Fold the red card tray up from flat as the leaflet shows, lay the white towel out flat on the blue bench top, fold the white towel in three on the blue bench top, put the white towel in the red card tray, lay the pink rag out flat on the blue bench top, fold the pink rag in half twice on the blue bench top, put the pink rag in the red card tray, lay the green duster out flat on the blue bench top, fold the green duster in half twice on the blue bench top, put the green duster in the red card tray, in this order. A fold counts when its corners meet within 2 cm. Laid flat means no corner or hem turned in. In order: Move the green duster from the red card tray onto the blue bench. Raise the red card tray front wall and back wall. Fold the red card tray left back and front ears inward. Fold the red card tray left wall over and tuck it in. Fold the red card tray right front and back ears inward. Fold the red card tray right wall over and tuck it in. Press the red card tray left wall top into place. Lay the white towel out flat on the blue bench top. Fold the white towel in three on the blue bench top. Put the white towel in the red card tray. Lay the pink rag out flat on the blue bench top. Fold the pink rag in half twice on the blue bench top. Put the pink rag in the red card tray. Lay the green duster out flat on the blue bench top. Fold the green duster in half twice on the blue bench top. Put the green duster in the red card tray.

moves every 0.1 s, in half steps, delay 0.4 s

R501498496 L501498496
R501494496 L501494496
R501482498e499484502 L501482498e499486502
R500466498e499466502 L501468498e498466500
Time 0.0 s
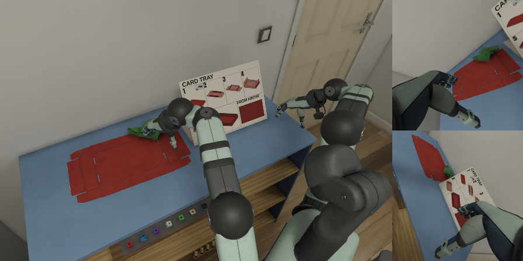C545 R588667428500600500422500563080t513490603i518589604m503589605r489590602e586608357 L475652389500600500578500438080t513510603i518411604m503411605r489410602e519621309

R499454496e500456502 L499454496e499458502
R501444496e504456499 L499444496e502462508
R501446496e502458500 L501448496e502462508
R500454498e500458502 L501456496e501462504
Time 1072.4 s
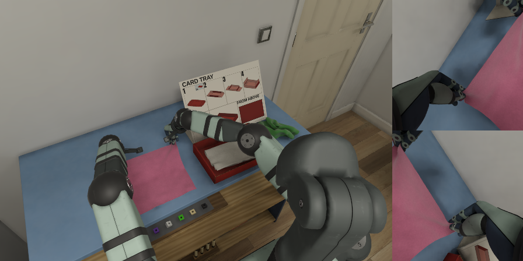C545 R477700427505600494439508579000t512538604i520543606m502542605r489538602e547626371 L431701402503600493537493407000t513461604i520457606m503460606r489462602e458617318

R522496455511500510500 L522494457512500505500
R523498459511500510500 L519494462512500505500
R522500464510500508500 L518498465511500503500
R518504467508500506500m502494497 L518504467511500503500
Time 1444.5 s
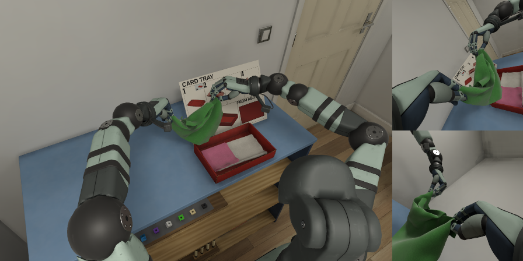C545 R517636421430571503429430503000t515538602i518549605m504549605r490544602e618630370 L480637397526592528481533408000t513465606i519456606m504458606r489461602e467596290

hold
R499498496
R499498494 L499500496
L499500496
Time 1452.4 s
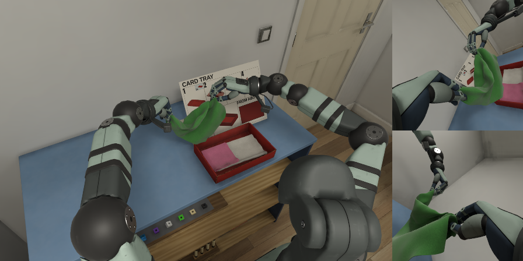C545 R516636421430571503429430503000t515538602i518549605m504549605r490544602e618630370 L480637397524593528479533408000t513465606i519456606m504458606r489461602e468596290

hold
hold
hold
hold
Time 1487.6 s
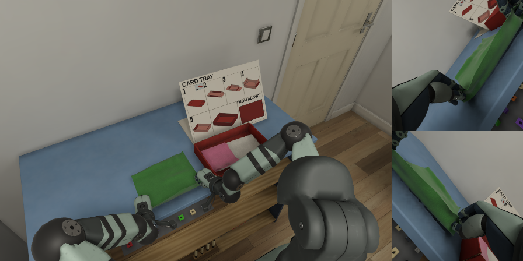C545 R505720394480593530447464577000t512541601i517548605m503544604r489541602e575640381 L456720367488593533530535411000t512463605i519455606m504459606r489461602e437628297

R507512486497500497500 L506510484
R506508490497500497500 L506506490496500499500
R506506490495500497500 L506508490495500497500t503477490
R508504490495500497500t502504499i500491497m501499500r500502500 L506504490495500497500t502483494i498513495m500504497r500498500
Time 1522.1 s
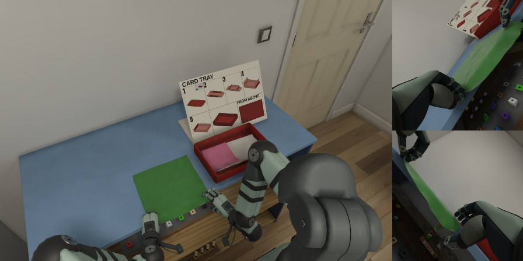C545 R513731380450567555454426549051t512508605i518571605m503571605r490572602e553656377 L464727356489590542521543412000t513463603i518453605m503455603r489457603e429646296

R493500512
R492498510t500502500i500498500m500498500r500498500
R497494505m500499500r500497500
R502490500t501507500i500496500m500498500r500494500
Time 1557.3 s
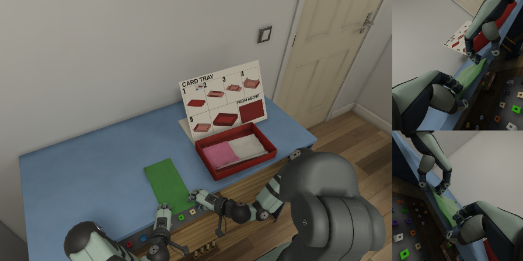C545 R499729377453583530430444544024t513521605i517558605m503558605r489556602e590671383 L475729364498583556502556417022t513477604i518443605m504441605r489445603e437656308

Rt500504499i500497499m500497499r500498500 Lt501487496i500507498m500504499r500502500
Rt501509497i500493498m500495498r500498500 Lt500500501i500501500m500501500r500499500
Rt501514495i500490497m500494498r500497500 Lt500503501i500499500m500499500r500500499
R501502498t501511496i500492498 L501502496t500499500i500503500m500502500r500501499
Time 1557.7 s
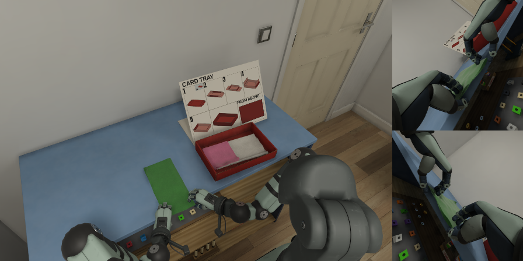C545 R499729377453583530430444544015t513528603i518556605m503556605r489553602e590671383 L476729364498583556502556417020t512476604i517444605m503442605r489446603e437656308

Rt500505499 Lt501488496i500508498m500505499r500503500
Rt500499501i500497500m500498500r500499500 Lt502484495i500510498m500506499
Rt500496502i500499500m500499500r500498500 Lt501490497
Rt499494502 Lt500498500i500506499r500502500
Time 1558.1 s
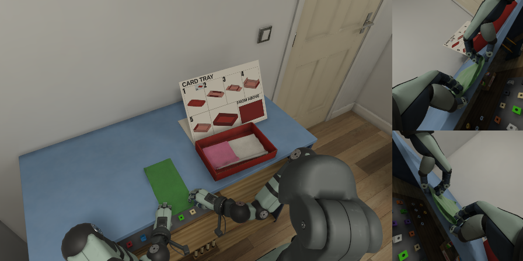C545 R499729377453583530430444544002t514537600i518551604m503552604r489550602e590671383 L476729364498583556502556417017t513473604i517444605m503442605r489447602e437656308

Rt499494502i500499500m500499500r500498500 Lt499504502i500503500m500502500
Rt499495502i500500501 Lr500502500
Rt500496501 Lt499505502i500502500
Rt500497501 Lr500502500
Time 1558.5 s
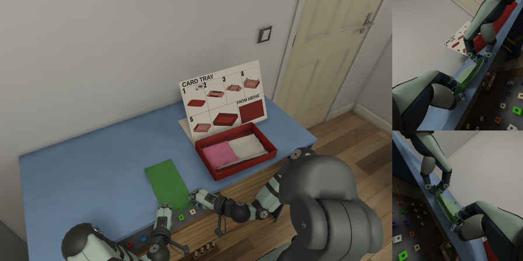C545 R499729377453583530430444544005t514534602i518551604m503553604r489549602e590671383 L476729364498583556502556417003t514462601i518448605m503446605r489449602e437655308

Rr500499500 Lt500503501
Rt500495501i500503500m500502501r500507500 Lt500503501i500501500
Rt500497501i500502500m500501501r500506500
R500504498 Lt500502500m500501500
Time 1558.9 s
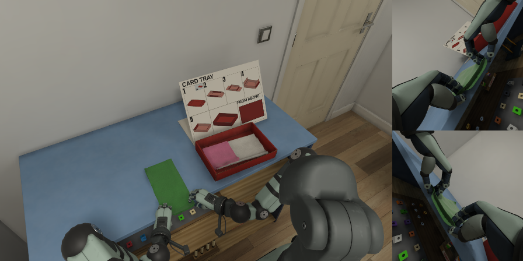C545 R499728377453583530430444544010t513529604i518552605m503553605r489548602e590671383 L476729364498583556502556417007t513467603i518448605m503446605r489450603e437655308

R499502496500500498500t500501500r500501500 L500504498t500503500m500502500r501499499
R499502494t500503499m500499500r500498500 L500502498496498499500t500504501r501498499
R499502494497500497500t500507498i500497499m500498499r500495500 L500502498t500502501m500500501
Rt500502500i500498500m500497500r500498500 L500502498496500501500i500502500m500503500r500499500
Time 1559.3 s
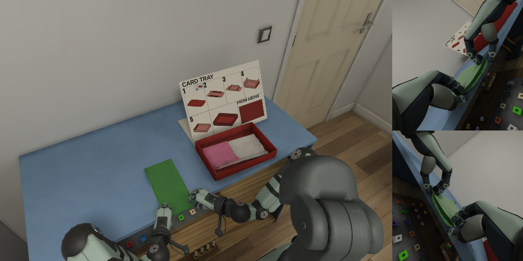C545 R499729377453583530430444544016t513526605i518554605m503554605r489553602e590671383 L476729364498583556502556417010t513469604i518448605m503446605r489451603e437655308

R501500496497500497500i500499500m500499500r500498500 L501502496494500501500t500494498i500504499m500502499r500503500
R501498496497500495500t501505498i500496499m500497499r500499500 L501502496494500500500t501487496i499508498m500504499r500505500
Rt502514495i499491497m501494498r500498500 L501500496494500500500t502482493i499511496m500506498e499482496
R501498496499500496500t502516494i499490497m501493498r500498500 L501500496494500500500
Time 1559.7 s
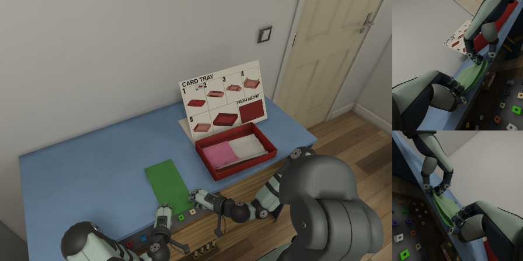C545 R499729376454584529429445545011t513530604i518553605m503554605r489550602e590670383 L476728364498584554502554416012t513472605i518448605m503447605r490449602e437653308

R500498494499500494500 L500500494494500500500i500510496
R499496494497500495500i500493498r500499500 L502500493
R499496494497500497500r500499500 L503500495494500500500r500501500
R501496496497500497500t501509496i500492497m500496498r500498500
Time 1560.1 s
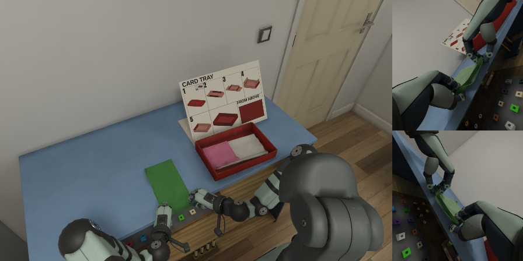C545 R499728376456586528428448546001t514537602i517549604m504551605r489548602e590667383 L476728364498586551503551414000t514463602i517451605m503449605r490453602e437649307

R501496496 L503498495496500501500
R501494496500500498500
R501494496500500498500m500497499 L501498496498500500500
L501498496498500499500m500503499
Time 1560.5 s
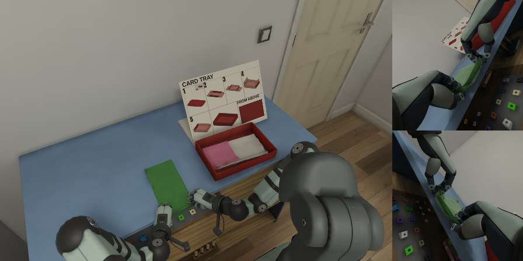C545 R498728375459588526426452547000t514537602i518549604m504549604r489547602e590664384 L476728364499588548503548412000t514462602i518451605m503450605r490454602e437645307

R501498498t501509496
hold
hold
Rt501510496 Lt501490496r500501500
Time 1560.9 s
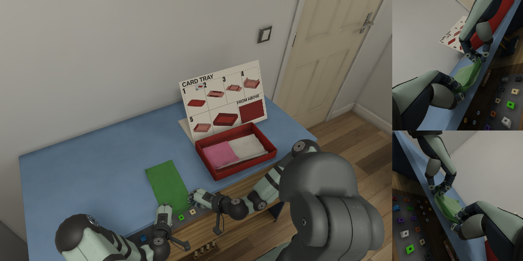C545 R498727375461588526426453548000t514538602i518549604m504549604r489546602e590662384 L476727364498588547503547412000t514462602i518451605m503451604r490454602e438643307

hold
hold
Li499510497m501503499
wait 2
R501502498 Li499511496
Lm500504499r500501500
hold
Lt501489495
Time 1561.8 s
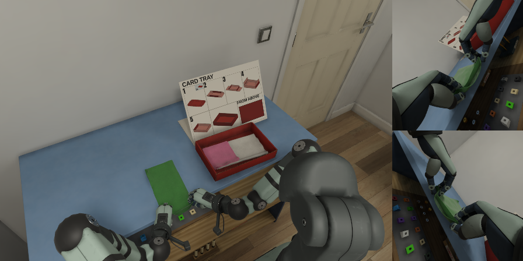C545 R499727375461588526426453548000t514538602i518549604m504549604r489546602e590662384 L476727364499589546503546411000t514462602i518451605m504451604r490455602e438643307

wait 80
R500482500 L498484500
R499466502 L497468505
R496460507 L498458507
R494460510 L496458507
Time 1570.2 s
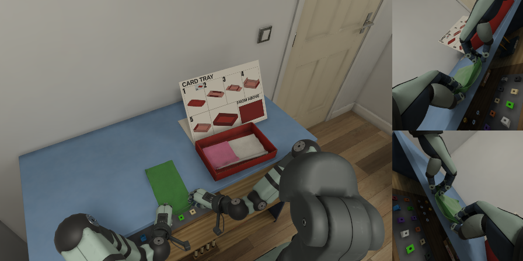C545 R499727375461588526426453548000t514538602i518549604m504549604r489546602e590662384 L476727364499589546503546411000t514462602i519452605m504451605r490456602e438643307

R493460514 L493460514
R490460519 L490460519
R488460528496500499500 L489458523496500499500
R485458533493500496500e502458493 L486458526493500498500
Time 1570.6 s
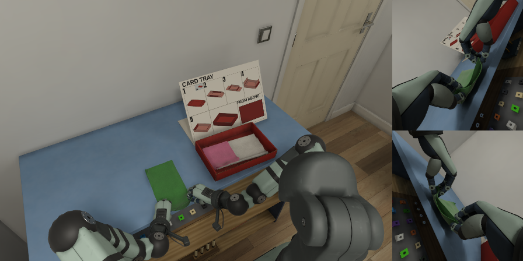C545 R497719377460588526426453547000t514538602i518549604m504549604r489546602e592655384 L475719365499589546503546411000t514462602i519452605m504453604r490456602e439632304

R486460534490500494500 L482460533491500496500
R485466537488500493500 L477464539488500493500
R480470542485500491500 L474468544483500492500
R479476547481500490500 L474476546481500490500
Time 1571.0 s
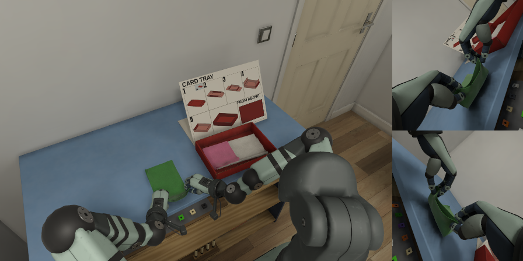C545 R495710383461589523425455549000t514538602i518549604m504549604r489546602e593646383 L473711371500590544503544410000t514462602i519452605m504453604r490456602e443620300

R479480547481500488500 L475480548481500490500
R480482544481500488500 L476484543479500491500
R480490542481500488500 L476488543479500491500
R480498542481500488500 L478496543481500488500
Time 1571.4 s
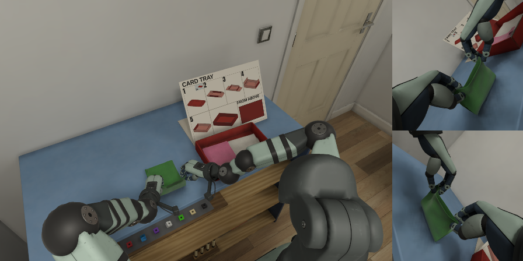C545 R491704392467594512423466553000t514538602i518549604m504549604r489546602e591638381 L468704380506594533505533406000t514462602i519452605m504453604r490456602e448613298

R480506542481500490500 L478504545481500488500
R479508540482500492500 L477508541481500490500
R488506526488500495500 L485506524
L497500505498500499500
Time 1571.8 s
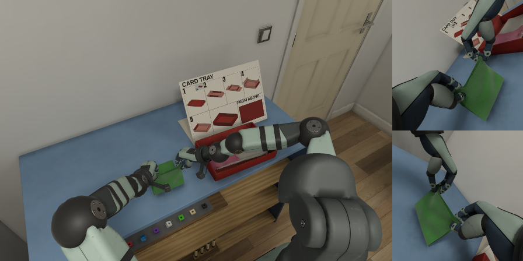C545 R486702402475597498420481557000t514538602i518549604m504549604r489546602e584636381 L462702390513597518507517402000t513462602i519452605m504453604r490456602e451615302

hold
hold
hold
hold
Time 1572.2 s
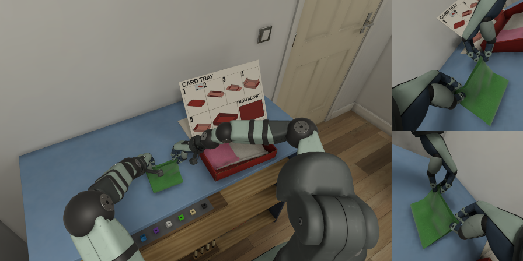C545 R483704408480597488420490559000t514538602i518549604m504549604r489546602e578637381 L459704396518598509508508401000t513462602i519452605m504453604r490456602e451619307

R500500500 L498502500
R500500500
L500498498
hold
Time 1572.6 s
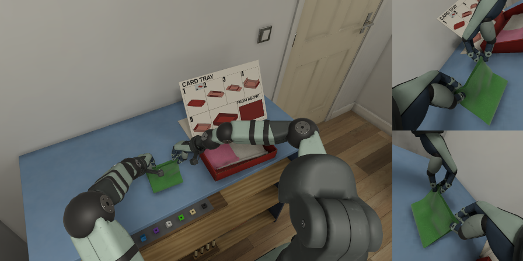C545 R483704407479597489420490559000t514538602i518549604m504549604r489546602e578637381 L460703396518598510508508401000t513462602i519452605m504453604r490456602e451619307

hold
hold
hold
hold
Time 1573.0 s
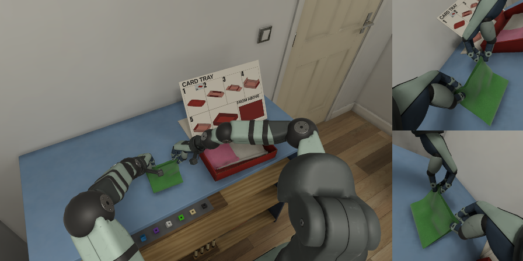C545 R483704407479597489420490559000t514538602i518549604m504549604r489546602e578637381 L459703396518598510508508401000t513462602i519452605m504453604r490456602e451619307

hold
hold
Rm500496499
hold
hold
Ri499491498r500499500
Rt501510496
Ri499491497
Rt501511495i500490496r500499500
Rm500496498
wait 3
Rm501497499
R500498500500500498500 L500500500
R491504515493500496500 L493508514493500498500
R483514531488500493500 L485518529486500493500
R479528540486500493500 L481530538486500493500
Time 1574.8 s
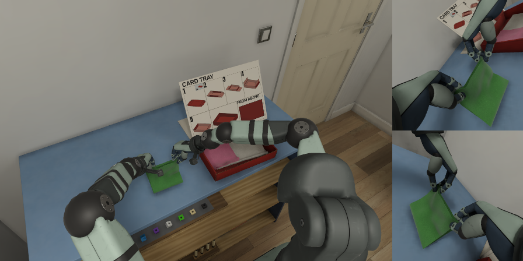C545 R483704408479597489420490559000t514538602i519549605m503547604r489544602e578637381 L459704396518598510508508401000t513462602i519452605m504453604r490456602e451619307

R481534540486502495500 L481536538488500495500
R485540537488500495500 L485538531488500495500
R488542534490500494500 L487540524490498494500
R490542525493500496500 L488540519493498496500
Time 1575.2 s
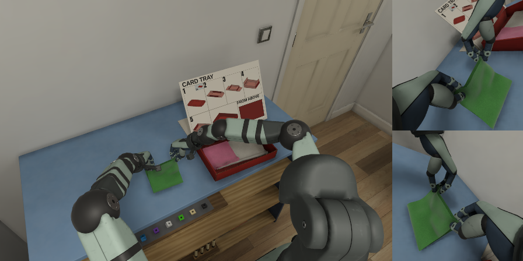C545 R480707413484597481419498559000t514539602i519549605m504547604r489544602e570640380 L457707402521598502508500400000t513462602i519452605m504453604r490456602e453626313

R490540519495500497500 L490538517495500497500i498511496
R496532509 L493528512
R500518502 L497518505500500500500
R502512500 L500514500
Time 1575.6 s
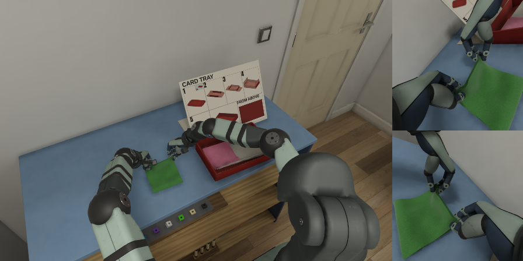C545 R477717421488596473419506559000t514539602i519549605m504547604r489544602e558648378 L453717408526596495509492401000t513462602i519452605m504453604r490456602e455640320

R501512498 L501514498
R501508498 L500508498
Lt502488495
R501498498 Lr500501500
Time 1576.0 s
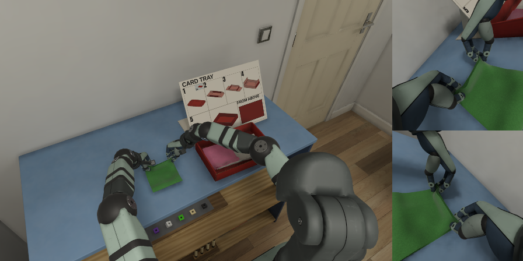C545 R476722423488595472419507559000t514539602i519549605m504547604r489544602e554653377 L452722410526596493508491401000t513462602i518452605m504453604r490456602e456647322

hold
hold
Lm500503499
hold
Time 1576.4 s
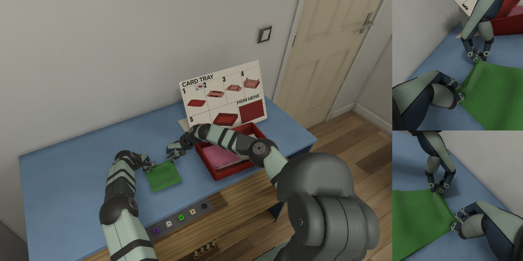C545 R475723423488595473420507559000t514539602i519549605m504547604r489544602e553654377 L452723411526596493508491401000t513462602i518452605m504453604r490456602e456648323

R505498495
L503496495
R505496495
L503496495
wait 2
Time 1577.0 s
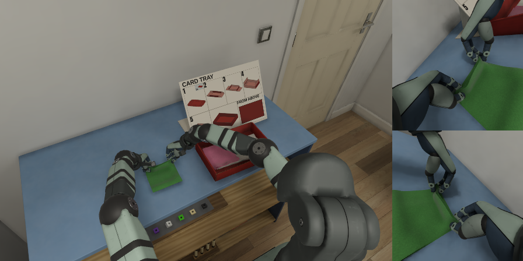C545 R476723423488595473420507559000t514539602i519549605m504547604r489544602e554654377 L452723411526596493508491401000t513462602i518452606m503453604r490457602e456648323

hold
hold
hold
R502498500t500509496i498491497 L501500498t502489496
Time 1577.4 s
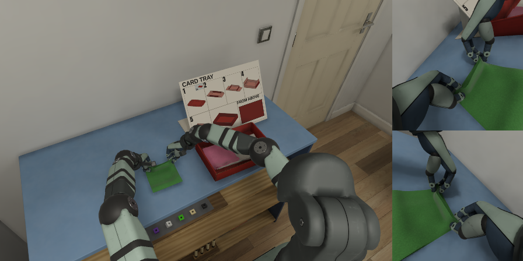C545 R476723423488595473420507559000t514539602i519549605m504547604r489544602e554654377 L452723410526596493508491401000t513462602i518452606m503453604r490457602e456648323

R500500500t499502499i499495498m500499499r500502500 L500500500t501496499i499507498m500501500r500497500
R498502500502500501500t499493502i499500500m500503501r500506500 L500502502502500501500t500506501i500500499m500497500r500493500
R498500500t498490503i500501500r500506500 L499500504t500508502i500499500m500498501
R498498499504500501500t499486502i500505500m500507501r500508500 L501498504505500503500t500513502i500495500m500494501r500492500
R498498499507500502500t499493501i500502500m500503500r500503500 L501498504507500502500t500507501i500497500m500498500r500497500
R498496499507500504500t500494500i500504500m500504500r500504500 L500498502507500502500t500506501i500496500m500496500r500496500
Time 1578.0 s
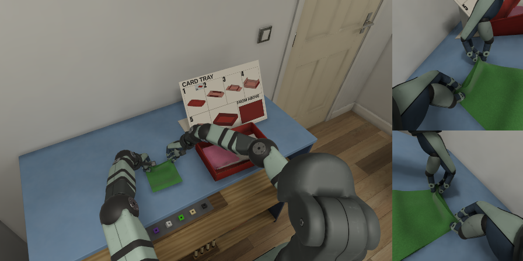C545 R475724423488596473420506559000t514537602i518549605m503547604r489546602e553655377 L452723411526596494509492401000t512463603i518452606m503452605r490455602e456649323

R498494499505500505500t500499500i500501500m500501500r500502500 L500498502505500503500t500501500i500499500m500500499r500499500
R498496499505500503500t500496500i500505500m500504500r500505500 L500496502505500505500t500504500i500496500m500496500r500496500
R498496500507500502500t500498500i500502500m500502500r500502500 L500496502507500504500t500501500i500499500m500499500r500499500
R498496499507500502500t500495500i500505500m500505500r500504500 L502496501507500502500t500504500i500496500m500496500r500496500
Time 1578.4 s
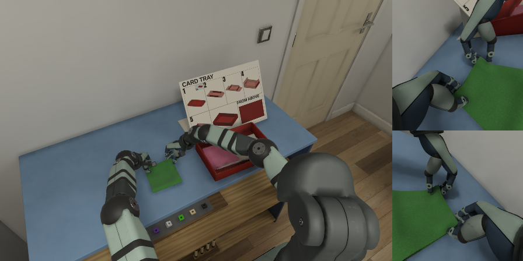C545 R474723424486596477419502559013t512526604i518552605m504552605r489552602e554655377 L452724413524597498509496400012t512473604i518448605m503448605r490448602e456649323

R498496499505500505500t500498500i500501500m500502500r500501500 L502494501507500502500t500501500i500499500m500499500r500499500
R500496498505500503500t500495500i500505500m500505500r500505500 L500494502505500503500t500504500i500496500m500495500r500495500
R501498498t500498500i500502500m500501500r500502500 L500496500502500501500t500501500i500499500m500499500r500499500
R502496500502500501500t500495500i500505500m500504500r500505500 L501498498502500501500t500504500i500496500m500496500r500496500
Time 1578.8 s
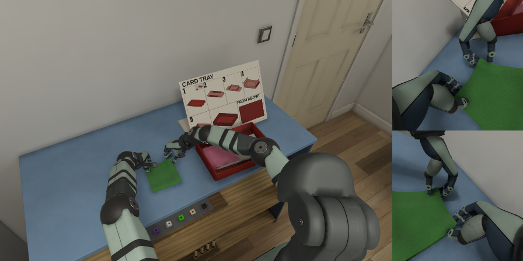C545 R473723425484597481419498559020t512523604i518556605m503556605r489556602e555654378 L452723414522598502509500400018t512476605i518445605m503446605r490445602e456649323

R500498500t500494500i500506500m500506500r500506500 L501496498t500507500i500494500m500494500r500494500
Lt500508500i500493500m500493500r500493500
hold
Li500497500m500497500
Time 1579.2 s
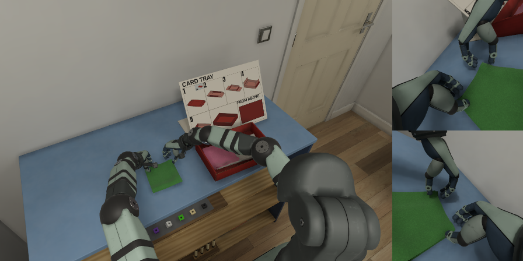C545 R472723425482597484419495559028t512519604i518560605m503559605r489560602e556654378 L452723415520598505509503400023t512478605i518443605m503442605r490442602e456648323

hold
R503496495502500501500t500502500i500499500m500498500r500498500 L501498496502500500500t500498500i500502500m500502500r500502500
R505490486505500505500t501504500m500499500 L505492495509502502500i500502500m500502500
R507482478511498510500t501511499i500495500m500497500r500496500e539494515 L508484492513504503500t500497500m500501500r500501500
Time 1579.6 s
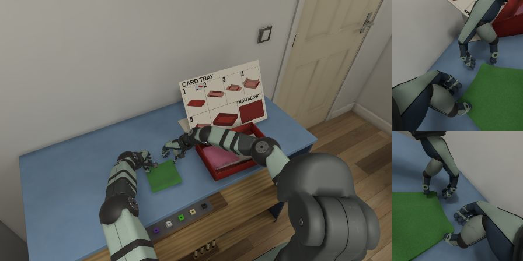C545 R472723426482597484419495559038t512514604i518565605m503565605r489565602e555654378 L451723415520598505509503400038t512486605i518436605m503436605r490435602e456648323

R508478473511498512500t500502500i500498500 L509478487517504502500t500499500r500503500
R507482471511498512500t500502500i500496500m500495500r500496500 L509478487519506501500t501492499i500504500m500502500r500505500
R507488461514496515500i500499500m500499500r500496500 L514486488521506503500t500499500i500501500m500501500r500501500
R510494450517494516500t501510498i500494499m500498499r500496500 L517496485524506504500t500496500i500504500m500504500r500503500
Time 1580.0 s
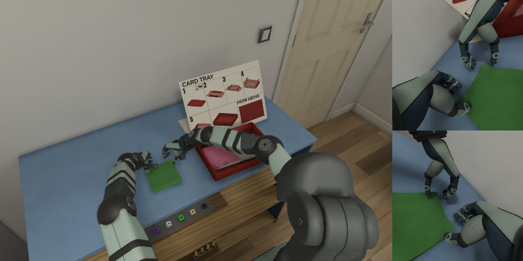C545 R473721424479597488419489558033t513518604i518564605m503564605r489563602e561652380 L452721415519598510507509401035t512484605i518437605m503437605r490437602e455645321

R515498445519496518500t500499500i500499500m500499500r500499500 L519500485524506504500t500497500i500505500m500505500r500504500
R515500447517496516500t500501500i500497500m500496500r500497500 L517500485523506502500t500496500
R510502465509498510500t499499501i500497501 L512498489515504500500m500505500
Rt500501500i500499500m500499500 Lt501491498i500505499m500502500
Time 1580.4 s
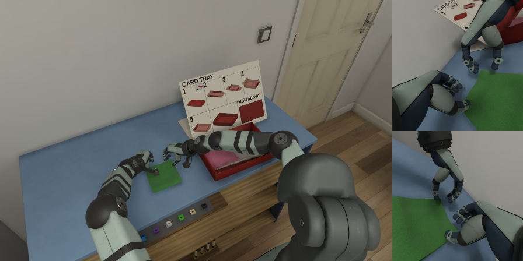C545 R474718416469595498420475554026t513521604i518560605m503561605r489559602e572651383 L455718413518595525502525403029t513481604i518439605m503438605r490440602e450640317

Rt501517495i499491497m500496498 Lt500501500i500501500
Rt500499500i500499500m500499500 Lt500496499i500503499m500501500
Rt500504500i500497500m500499500 Lt499503501i500498500
Rt501511496i500493498m500496499
